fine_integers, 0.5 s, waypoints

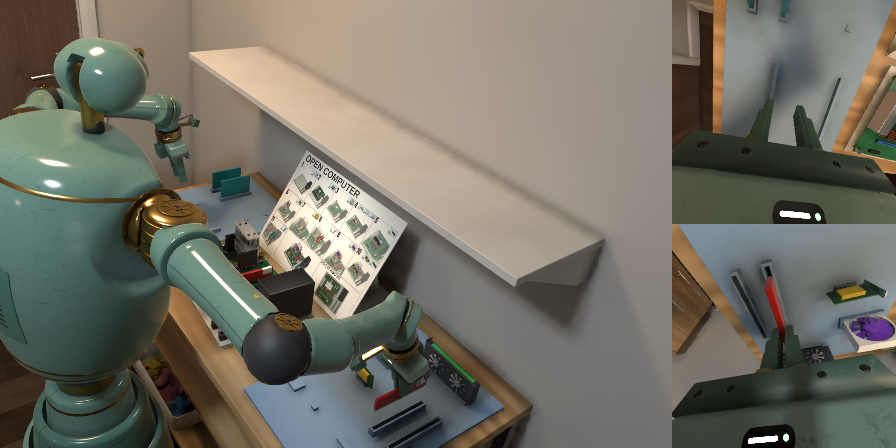R 346 -583 106, 26 -6 -96, 24 97 0, 6. L 485 315 145, 20 -4 -98, -23 -97 0, 29. Base. Camera -404 -942 964, 68 51 -53, 66 -75 11
34632,-58341,10560,3506,28523,-454,579,48452,31474,14539,30870,-3557,3127,2913,0,0,0

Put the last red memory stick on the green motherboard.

37559,-38827,15399,3873,28505,-428,0,48452,31467,14604,30868,-3554,3137,2913,1,4,3
